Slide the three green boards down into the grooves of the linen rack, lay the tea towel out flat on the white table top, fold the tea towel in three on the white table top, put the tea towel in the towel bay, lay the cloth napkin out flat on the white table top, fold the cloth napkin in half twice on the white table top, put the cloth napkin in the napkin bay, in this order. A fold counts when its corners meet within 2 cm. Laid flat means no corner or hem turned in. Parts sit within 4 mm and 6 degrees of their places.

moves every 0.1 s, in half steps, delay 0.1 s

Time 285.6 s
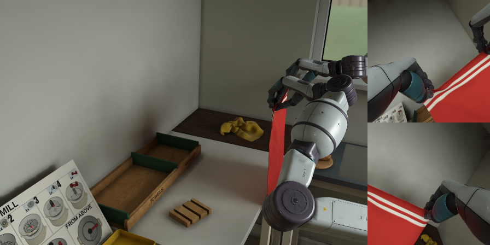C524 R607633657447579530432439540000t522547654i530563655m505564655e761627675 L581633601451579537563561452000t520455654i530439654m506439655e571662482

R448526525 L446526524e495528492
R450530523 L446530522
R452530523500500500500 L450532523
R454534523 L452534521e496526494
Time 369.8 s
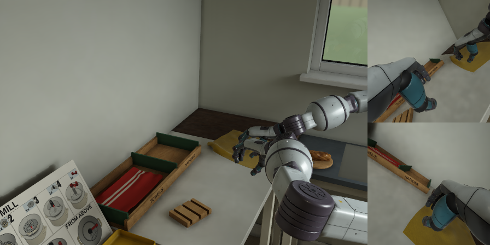C524 R577721678465592516416462538034t522530653i530585655m506585654e727657688 L564702611476593527561536430062t521483653i530401654m506401654e575648461

R541494569498512498500t500489500i500511500m500510500 L508526597500492500500i500496500e494508612
R542496567500510498500t500489500i500511500m500510500 L506524597500490500500
R542496565500508498500t500489500i500510500m500511500 L508524597500490500500e506506613
R544498565500508498500i500507500 L510526597
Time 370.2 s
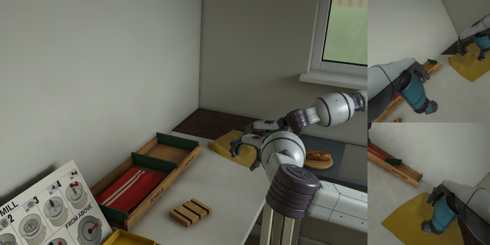C524 R585720692468593518419463545062t521517653i530599655m506599654e736657689 L565707631475594525566535434073t521489653i530396654m506396654e573649484

R541496569500508498500 L508524597e513514601
R541496569500508498500 L508522595
R542498565498508498500 L508520595e518514589
R542498565498508500500e538514501 L508518595500502500500
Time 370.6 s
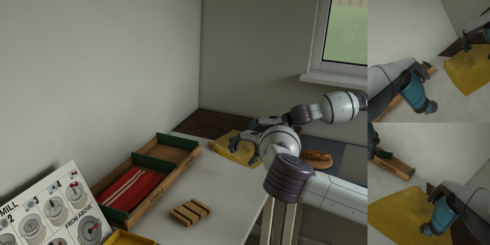C524 R594720706470593519421464549072t521512653i530604655m506605654e744659689 L566712650475594524567535435073t521489653i530396654m506396654e575652504

R542496567500508500500 L508514595500504500500
R546508567500510498500 L512526593500504500500e524526586
R541500569500510498500 L512522597502504502500
R542512563 L518532589502504500500e533528582
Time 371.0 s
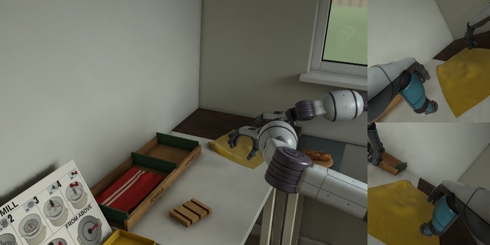C524 R602719720471594520424465554073t521512653i530604655m506605654e752662689 L568716669476594524566534433073t521489653i530396654m506396654e580656523

R540520559 L521540580502504500500
R529530540500502500500 L516546555
R515534521 L508544531502502502500e512528531
R504530506 L501536508
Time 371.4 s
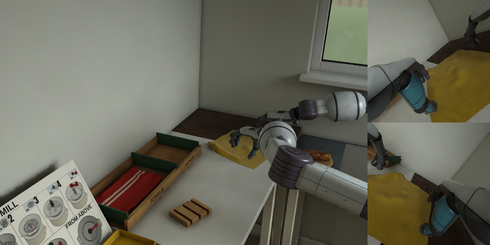C524 R609725730473594520425466556073t521512653i530604655m506605654e757666689 L572725684476594524565534432073t521489653i530396654m506396654e586663539

R498520500 L500524500
R500516498 L500516498
R500512498 L500512498
R500508494500498500500 L503508492
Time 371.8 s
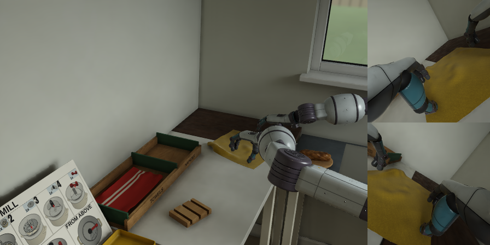C524 R609729730473594521425466556073t521512653i530604655m506605654e757666689 L572729684476594525564535432073t521489653i530396654m506396654e586666539

R499502486 L505506482500498500500
R498502474500496500500 L506504468500494500500
R496502464500494500500 L507504456500492500500e486488471
R495502458500492500500t501498500 L505504448500492500500t499504500
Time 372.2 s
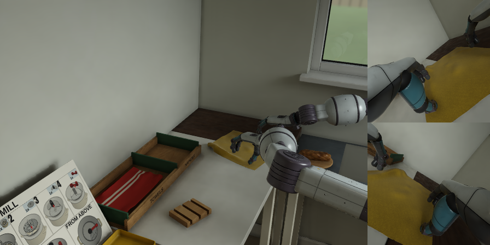C524 R609729726472594520423466554072t521513653i530604655m506605654e758666689 L573729678475594525566535434070t522486653i530396654m506396654e584665535

R493502453500492500500 L506504444500492500500
R489502451500492500500 L502504440498492500500t499505500
R485502449500492500500t501498500 L498504440498492500500e483486459
R482502447500492500500 L492504437498492500500t499505501
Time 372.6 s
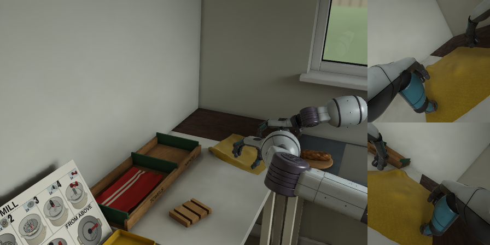C524 R607729716471594518420466550072t521512653i530604655m506605654e758666689 L574729667474594523570535438071t522487653i530396654m506396654e580663527

R478504444500492500500t501498501 L488504433498492500500t499505501
R474504440498492500500 L485506429498492500500e480492447
R470504438500492500500e476496502 L483506425500492500500t498505500
R466504434500492500500t502497500 L481506423500492500500e480492439
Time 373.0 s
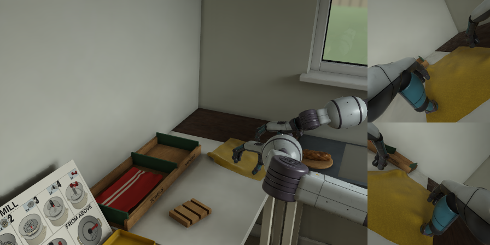C524 R604729706471594517418466546072t520512654i530604655m506605654e755665689 L572729655473594522573534441072t522488654i530396654m506396654e578661519

R464504433500492500500t503497500 L481508421498492500500t498504499
R464504433500492502500 L479506422498492502500e484490437
R468504436500492502500e468494502 L483506427498492502500t498504499
R472504440498492502500 L485506431498492500500
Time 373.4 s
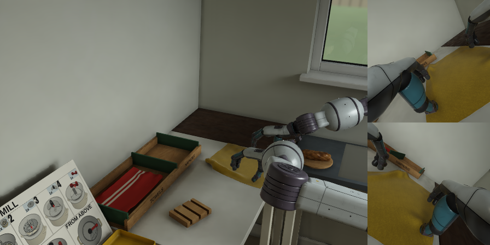C524 R597728692470594515415466541074t521511654i530604655m506605654e749662689 L569729640472594521576535445074t522489653i530396654m506396654e574660507

R476504444498492500500 L488506433498492500500e490498447
R480504447 L488506437t498503500
R484504445t502499499e476502502 L488506441e493492449
R488504447 L490506445t498502500
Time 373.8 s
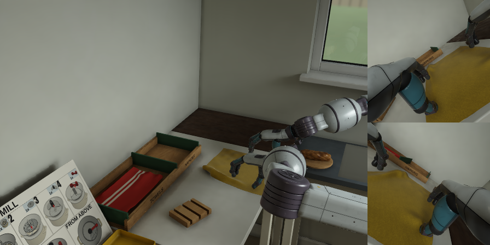C524 R593729680469594513413467537074t521511654i530604655m506605654e743660689 L567729627471594519578535448074t522490653i530396654m506396654e572659496

R491504451 L491504449
R497502456t501499500 L497506456
R501502462 L499506460t498502500e496498464
R506502468 L504506466
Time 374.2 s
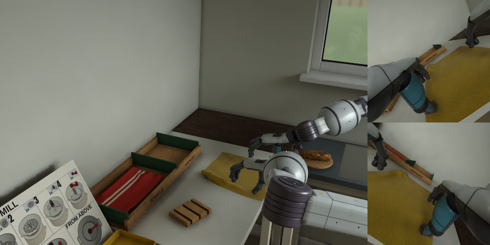C524 R592729670469594513414466537073t522511653i530604655m506605654e739660690 L566729617471594519578534448073t521489653i530396654m506396654e571659486

R510502475t500499501 L510504471
R513502479 L514504477t499503500
R513502483 L513504483
R513502489 L511504489
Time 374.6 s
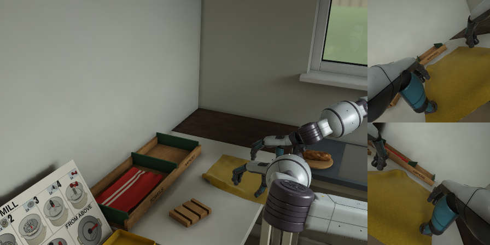C524 R594729665469594513414466537072t522513654i530604655m506605654e739661690 L569729611471594519578534448072t520488653i530396654m506396654e571658480

R508502495t500497500 L507504492
R504502498 L504504496t500504500
Rt499496500 Lt501504500
hold
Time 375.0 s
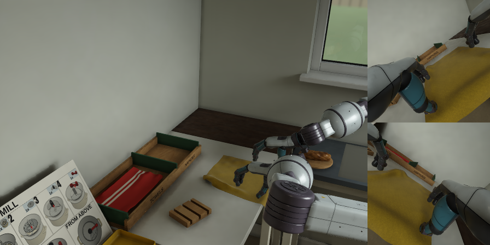C524 R595729664469594513414466537072t522512654i530604655m506605654e740661690 L570729610471594519578534448072t520488653i530396654m506396654e571659480

hold
R500492502e502502500 L502494500e502488500
R502480502502500502500t499496499 L502482498t501504500
R508466499502500504500t500498499 L508468497504500504500t501502500
R517464493503500508500t500501500 L515464493505500508500t500498500
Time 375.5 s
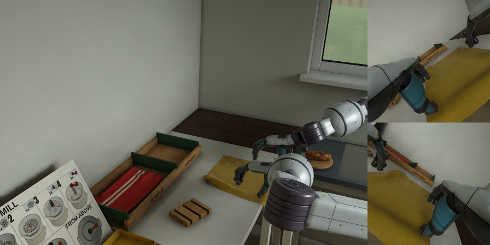C524 R596726664468594514414466537075t521509653i530604655m506605654e741661690 L570727610471594519578534448075t521491653i530396654m506396654e571657480

R525464488505500512500t500502500 L525466486507500513500e504486496
R533474482509500517500 L533474480509500515500
R542484479509500519500 L542482479511500517500e500496496
R546492477509500519500t500501500 L544488477511500517500t500499500
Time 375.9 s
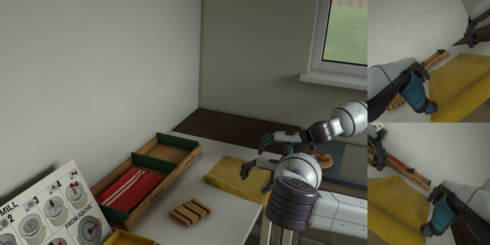C524 R601720661460590518418456536074t521511653i530604655m506605654e748663690 L575720608463590524575544450074t521490653i530396654m506396654e572655478

R546498479509500519500 L544496477511500517500e499504508
R541502481509500519500 L542502477511498517500
R541510481507500518500 L542510479511498517500
R543516481507500518500 L542518479511500517500e496518526
